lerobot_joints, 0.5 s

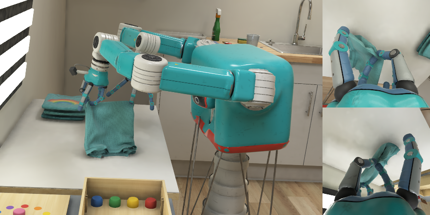R joints 96 42 -67 123 88 -94 22, 373 -72 898, 21 2 -98, 19 98 6, 0, tips 0 -7 121, 75 0 122, 0 5 118, -85 0 118. L joints 99 19 -67 74 -97 88 46, 517 -46 897, 19 -10 -98, 86 -46 22, 0, tips 0 10 121, 75 0 122, 0 -4 118, -76 0 122. Torso joints 311. Base. Camera 595 1500 1343, -20 -94 -28, -98 18 8
{"right_j1.pos": 95.8, "right_j2.pos": 41.6, "right_j3.pos": -66.8, "right_j4.pos": 122.9, "right_j5.pos": 88.3, "right_j6.pos": -93.7, "right_j7.pos": 22.3, "right_grip.pos": 0, "right_thumb_x.pos": 0.0, "right_thumb_y.pos": -7.3, "right_thumb_z.pos": 120.6, "right_index_x.pos": 75.3, "right_index_y.pos": 0.0, "right_index_z.pos": 121.8, "right_middle_x.pos": 0.0, "right_middle_y.pos": 4.7, "right_middle_z.pos": 118.0, "right_ring_x.pos": -84.7, "right_ring_y.pos": 0.0, "right_ring_z.pos": 117.7, "left_j1.pos": 99.0, "left_j2.pos": 19.2, "left_j3.pos": -67.3, "left_j4.pos": 73.7, "left_j5.pos": -97.1, "left_j6.pos": 88.3, "left_j7.pos": 46.2, "left_grip.pos": 0, "left_thumb_x.pos": 0.0, "left_thumb_y.pos": 9.7, "left_thumb_z.pos": 121.0, "left_index_x.pos": 75.1, "left_index_y.pos": 0.0, "left_index_z.pos": 121.6, "left_middle_x.pos": 0.0, "left_middle_y.pos": -4.1, "left_middle_z.pos": 117.7, "left_ring_x.pos": -75.6, "left_ring_y.pos": 0.0, "left_ring_z.pos": 121.6, "t1.pos": 311.5, "forward.pos": 0.0, "left.pos": 0.0, "turn_left.pos": 0.0}

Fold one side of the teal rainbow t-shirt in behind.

{"right_j1.pos": 99.7, "right_j2.pos": 44.0, "right_j3.pos": -63.3, "right_j4.pos": 124.3, "right_j5.pos": 89.0, "right_j6.pos": -95.3, "right_j7.pos": 21.4, "right_grip.pos": 0, "right_thumb_x.pos": 0.0, "right_thumb_y.pos": 15.1, "right_thumb_z.pos": 102.2, "right_index_x.pos": 75.8, "right_index_y.pos": 0.0, "right_index_z.pos": 122.3, "right_middle_x.pos": 0.0, "right_middle_y.pos": -22.3, "right_middle_z.pos": 93.0, "right_ring_x.pos": -85.2, "right_ring_y.pos": 0.0, "right_ring_z.pos": 117.0, "left_j1.pos": 101.6, "left_j2.pos": 23.1, "left_j3.pos": -65.7, "left_j4.pos": 79.5, "left_j5.pos": -100.2, "left_j6.pos": 86.5, "left_j7.pos": 50.6, "left_grip.pos": 0, "left_thumb_x.pos": 0.0, "left_thumb_y.pos": -13.9, "left_thumb_z.pos": 102.5, "left_index_x.pos": 74.7, "left_index_y.pos": 0.0, "left_index_z.pos": 121.8, "left_middle_x.pos": 0.0, "left_middle_y.pos": 22.5, "left_middle_z.pos": 93.4, "left_ring_x.pos": -76.2, "left_ring_y.pos": 0.0, "left_ring_z.pos": 121.4, "t1.pos": 311.5, "forward.pos": 0.0, "left.pos": 0.0, "turn_left.pos": 0.0}
